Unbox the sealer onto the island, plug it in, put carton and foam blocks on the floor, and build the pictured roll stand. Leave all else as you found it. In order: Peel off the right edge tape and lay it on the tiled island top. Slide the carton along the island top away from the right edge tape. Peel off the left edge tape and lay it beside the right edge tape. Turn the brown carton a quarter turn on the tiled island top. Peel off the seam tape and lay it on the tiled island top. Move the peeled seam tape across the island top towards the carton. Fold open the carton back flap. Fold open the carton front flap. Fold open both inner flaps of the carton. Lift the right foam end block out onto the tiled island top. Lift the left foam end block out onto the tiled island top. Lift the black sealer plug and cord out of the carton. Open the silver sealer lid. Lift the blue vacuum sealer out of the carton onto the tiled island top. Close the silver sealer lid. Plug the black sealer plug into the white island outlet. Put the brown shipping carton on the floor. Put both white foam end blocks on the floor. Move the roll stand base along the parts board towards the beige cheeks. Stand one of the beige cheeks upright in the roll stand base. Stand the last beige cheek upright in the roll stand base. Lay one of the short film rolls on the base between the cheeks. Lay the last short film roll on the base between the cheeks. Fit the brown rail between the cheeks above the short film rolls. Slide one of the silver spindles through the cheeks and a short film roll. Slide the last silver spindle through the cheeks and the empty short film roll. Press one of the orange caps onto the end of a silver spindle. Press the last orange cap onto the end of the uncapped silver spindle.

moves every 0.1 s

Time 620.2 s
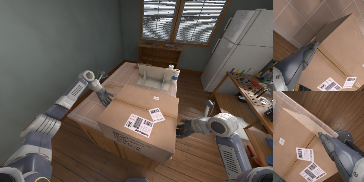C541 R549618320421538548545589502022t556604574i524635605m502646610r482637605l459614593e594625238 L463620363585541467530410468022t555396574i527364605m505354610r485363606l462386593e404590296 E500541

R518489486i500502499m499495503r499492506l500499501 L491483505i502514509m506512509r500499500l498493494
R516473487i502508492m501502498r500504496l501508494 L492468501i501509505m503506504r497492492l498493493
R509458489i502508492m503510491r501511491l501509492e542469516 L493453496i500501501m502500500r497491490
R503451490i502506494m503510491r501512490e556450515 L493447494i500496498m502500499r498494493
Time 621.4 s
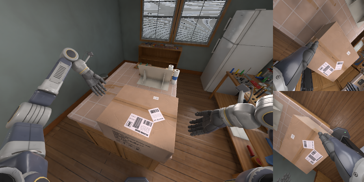C541 R554587312420535548540592501029t556604574i527643597m504653602r482645598l460622586e620595242 L455587362587535465523409466029t555396574i526357597m505347602r482355597l460377585e400575300 E500541

hold
hold
Rl500501498
B498502497
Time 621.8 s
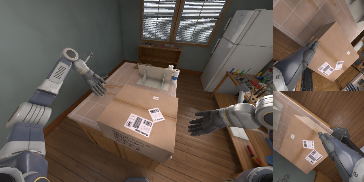C541 R554587312420534548540592501029t556604574i527643597m504653602r482645598l460623585e620595242 L455587362587535465523409466029t555396574i526357597m505347602r482355597l460377585e400575300 E500541

B491509487
Rl500501499 B481519473
B471528459
Rl499502498 B464535450
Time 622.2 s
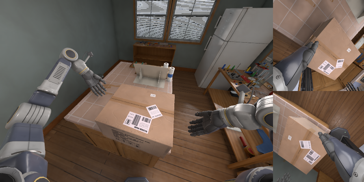C542 R553588311419534548540592501029t556604574i527643597m504653602r483645598l460623586e618595239 L454587361587535464524409467029t555396574i526357597m505347602r482355597l460377585e398575297 E500541

Rl499502498 B460540443
R497498497 B459542440
B460542440
Rl500499500 B462539444
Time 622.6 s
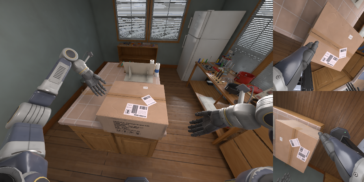C541 R554587312420534549540592502029t556604574i527643597m504653602r483645598l460624584e618595239 L454587362587535465523409466029t555396574i526357597m505347602r482355597l460377585e400575302 E500541

Rl500499501 B467534451
B474526462
B483517475
B492507489
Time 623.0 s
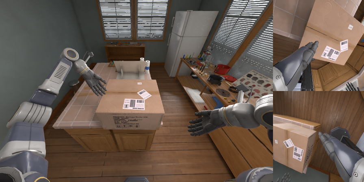C541 R554587313420535549540591502029t556604574i527643597m504653602r483645598l460623585e621595244 L455587363587535465523409466029t555396574i526357597m505347602r482355597l460377585e402575302 E500541

R504501502500500500500
hold
hold
hold
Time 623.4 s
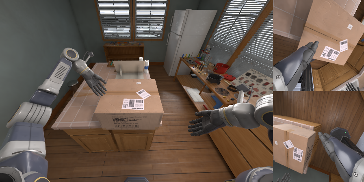C541 R554587312420535549540592501029t556604574i527643597m504653602r483645598l460623585e619595242 L455587363587535465524409467029t555396574i526357597m504347602r482355597l460377585e400575300 E500541

hold
hold
hold
hold
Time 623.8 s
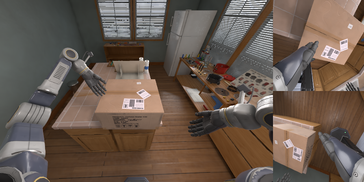C541 R554587312420535549541591502029t556604574i527643597m504653602r483645598l460623585e620595243 L455587362587535465523409466029t555396574i526357597m504347602r482355597l460377585e401575300 E500541

hold
hold
L500499498t508505503i499503504m500504504r500501501
Lt522527517i495513513m499530519r501518514l500504504
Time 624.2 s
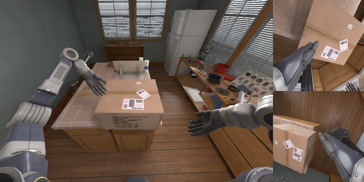C541 R554587312420535548540591501029t556604574i527643597m504653602r483645598l460623585e620595242 L455587362587535465523409467029t557397575i526358598m505348603r482355597l460377585e400575300 E500541

Lt517556535i491526521m499582515r503564522l503529517
Lt487581544i491530520m501598475r507595492l513569508
Lt442588531i494524513m503568455r507578457l517575475
Lt444559514m502524464r506536453l511548459
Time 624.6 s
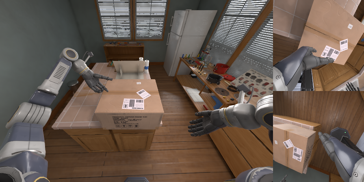C541 R554587312420535549540591502029t556604574i527643597m504653602r483645598l460623585e620595242 L455587362587535465523409466045t552481624i516390622m505452591r489454594l471449592e400575300 E500541

Lt464531499l507512469
Lt489511497m500501494r500501493l504500490
Lt496505498m500500495r500499495l501499496
Rt502499500i500499501 Lr500499496
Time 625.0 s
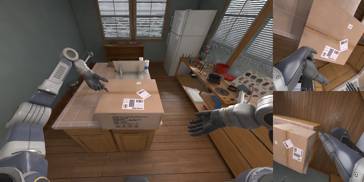C541 R554587312420535549540591502029t556604574i527643597m504653602r483645598l460623585e620595242 L455587362587535465523409466071t516512623i515395624m506456576r490460569l479461562e400575300 E500541

Rt517484510i499492509m500495506r500498501l501499501 Lr500500498
Rt522455528i497480518m500481515r501492508l502497504 Lr500500499
Rt502427543i495472522m500468520r503482515l505495507
Rt460413540i496474517m500466516r504472518l508489512
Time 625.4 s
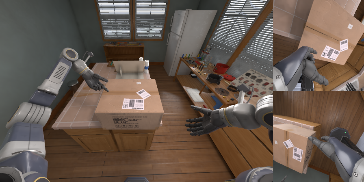C541 R554587312420535549540591502052t576561603i523624615m504633617r484635607l462620589e620595242 L455587362587535465523409466072t515513623i515395624m506456574r490460566l478461560e400575300 E500541

Rt445430521i498482509m500473508r503480512l509488511
Rt454457504r502482508
Rl503496503
Rt490493498m500499500l502495503
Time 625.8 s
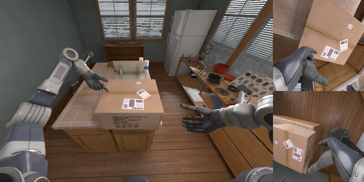C541 R554587312420535549540591502096t519490624i521602625m504606625r487609621l471608599e620595242 L455587362587535465523409466072t515513623i515395624m506456574r490460566l478461560e400575300 E500541

hold
Rl501497502
Rl500500501
hold
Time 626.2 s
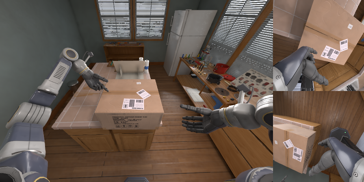C541 R554587312420535549540591502096t515488623i521601626m504606625r487607622l472605602e620595242 L455587362587535465523409466072t515513623i515395624m506456574r490460566l478461560e400575300 E500541

hold
hold
hold
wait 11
L487503500499495498500t500489502i500511502
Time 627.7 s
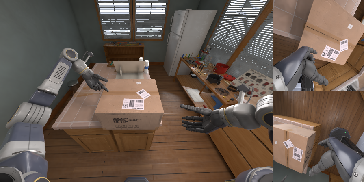C541 R554587312420535549540591502096t515488623i521601626m504606625r487607622l472603603e620595242 L454587362587535465523409467071t515512623i515395624m506456574r490460566l478461560e400575300 E500541

L473508503499489496500t500482502i500518502
L461514506498484494500t500484501i500516501
L454519507497480493500t500489500i500512500
L453524508497478492500t500488500i500511500e486519477
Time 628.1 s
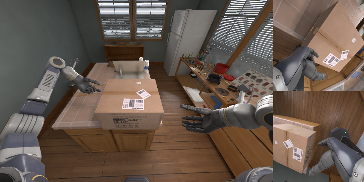C541 R554587312420535549540591502096t515488623i521601626m504606625r487607622l472603603e620595242 L437594367596525489522405476041t515493624i515416625m506456574r490460566l478461560e395582293 E500541

L456528510498477492500t500486500i500512500e489520478
L462533511497477492500t500488500i500512500e494522480
L468537511497476492500t500491500i500512500e498525481
L474542510497476492500t500491500i500506500e502529481
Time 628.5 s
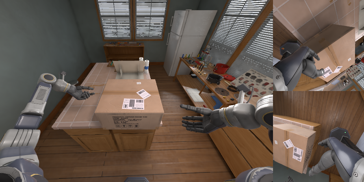C541 R554587312420535549540591502096t515488623i521601626m504606625r487607622l472603603e620595242 L422607373597514519517402487021t515479625i515430626m506456574r490460566l478461560e391592283 E500541

L479545510497477492500t500491500i500506500e505529483
L484548509497478493500t501488497i502515496m500500499r500500499l501500499e508529484
L489550508497478493500t500498500i500503500m501500500r501500500e512529484
L495552507498479493500t500489497i501510497m500500499r500500499e515529485
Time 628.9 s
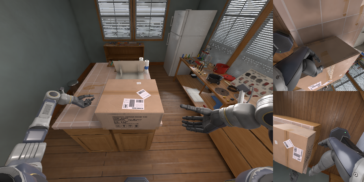C541 R554587312420535549540591502096t515488623i521601626m504606625r487607622l472603603e620595242 L413632379584504554506400496006t516469624i516440625m507456574r490460566l479461559e395605276 E500541

L499550505498481494500t502477491i503520491m500500497r500500497l500500498
L500542503498485495500t499503501i499495501m499500501r500500501l500500501
L501531502498489497500m500500502l500500501
L502516500499494499500t499511503m500500502
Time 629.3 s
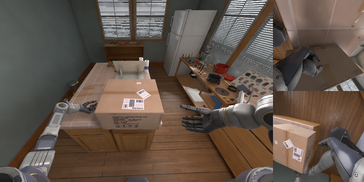C541 R554587312420535549540591502096t515488623i521601626m504606625r487607622l472603603e620595242 L413649382571500570500400500006t515468624i515438625m506456574r490460566l479461560e401615271 E500541

L501504499
L499499499500500500500
L500499499
hold
hold
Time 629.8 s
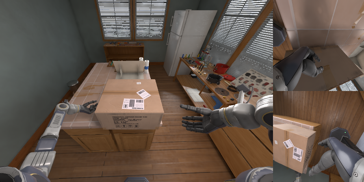C541 R554587312420535549540591502096t515488623i521601626m504606625r487607622l472603603e620595242 L413649382571500570500400500009t515471624i515436625m506456575r490460566l479461560e402615271 E500541

hold
hold
L500498499
hold
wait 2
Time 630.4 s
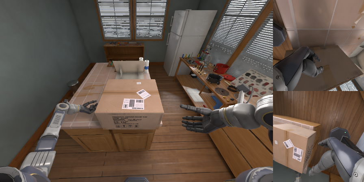C541 R554587312420535549540591502096t515488623i521601626m504606625r487607622l472603603e620595242 L413649382571500570500400500009t515471624i515436625m506456575r490460566l479461560e402615271 E500541

R504504506503501495500t500508501i500494500m500492500r500491500l500493504 L506500502
R508509515506502489500t500511501i500491500m500488500r500488500l500490505 L511500505
R511514523508502484500t500513501i500490500m500488500r500489500l500490505 L515501509
R514517529510503481500t500512500i500491499m500488500r500489500l500489503 L517501511
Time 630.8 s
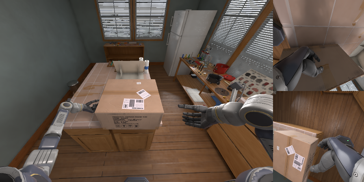C541 R558593321428544554557582509076t515501625i521591626m504593625r487594622l472592608e620594245 L418649385571500570500400500009t515471624i515436625m506456575r490460566l479461560e403615273 E500541

R514517531511503479500t500511500i500490500m500488500r500489500l500489501 L518500511
R514516530511503478500t500511500i500489500m500488500r500489500l500494500e503491513 L516500510
R514513529512504478500t500501500i500499500m499500500e503490514 L511500508
R513510528512504479500t501515498i500493499m500497499r500494500l500498500e502491516 L508499505
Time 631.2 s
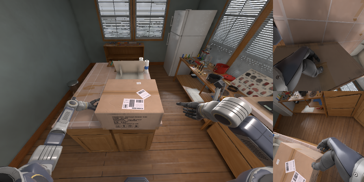C541 R565600335447554566580557518057t515511625i521582626m504584625r488582622l472583609e621591250 L424649390571500570500400500009t515471624i515436625m506456575r490460566l479461560e406615276 E500541

R512507528511504479500t500501500i500496500m500496500r500497500l500496500e501491521 L507499504
R511505527511504478500t500503500i500496500m500495500r500496500e499492524 L507499504t500496500i500503500
R509503526512504478500t500500501m500499500e497497524 L504499503t500495500i500504500
R508502525512503478500t501522496i500489498m500496499e491507523 Li501504500
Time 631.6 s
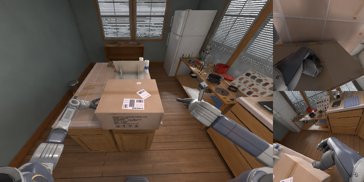C541 R571602348469556577595524521045t515518625i521577625m504579625r488578622l472579609e621588259 L426649392571500571500400500004t516467624i515439625m506456574r490460566l479461560e407614278 E500541

R505500523512503479500t500501500i500499500m500498500e488511523 L503499499500500500500t499496500i500504500
R503498521512504479500i500503500e487512523 Lt499496500i500504500
R501497519512504479500e486512522 L502500498t499496500i501504500
R499496518511503479500e485513520 Lt499495500i501505500
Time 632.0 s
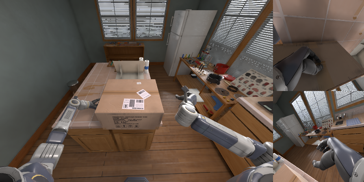C541 R572601358491548587598488517044t515518624i521577625m504577625r488577622l472579609e616594269 L427649391571500571500400500000t516464625i516444626m506456574r490460566l479461560e407614278 E500541

R496495517511503478500t500498500e484512520 Lt499499500i501505500
R493495515512503478500e482514518 Lt499498499i500502500
R490495513512503479500e480518515 Lt501477491i504520490m500500498r500500498l500500499
R488495511512503480500e481514515 Lt504459477i508537475m500500497r500500497l500500497
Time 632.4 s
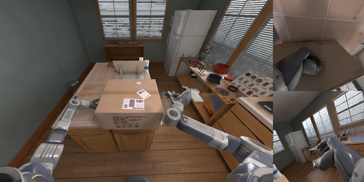C541 R569599365507535593590458509045t515517624i521577625m504577625r488577622l472579609e608600276 L427649391571500571500400500000t517464625i516447625m506456574r490460566l479461559e407615278 E500541

R489495510511503482500e484509514 Lt508448462i512546460m500500497l501500497
R491495508509502485500e486509509 Li512545461m500500497r500500497
R495498504505501491500e492506504 Lt507448463i512546462m500500497r500500497l501499498
Li512546462m500500497l500500498
